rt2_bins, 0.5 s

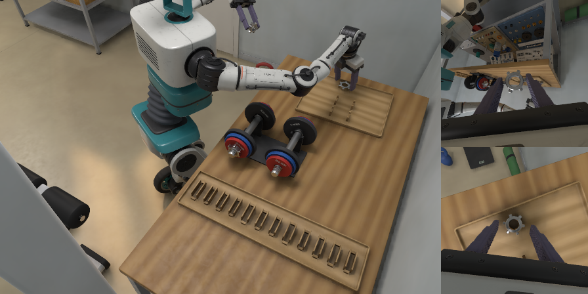R 676 -321 41, 26 0 -97, 0 -100 0, 76. L 540 181 113, -15 -84 -52, 96 -1 -26, 55. Base. Camera -409 -1016 988, 35 55 -76, 84 -55 -1

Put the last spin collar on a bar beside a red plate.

0 132 129 118 128 128 128 105 128 128 128 128 128 128 164 128 128 128
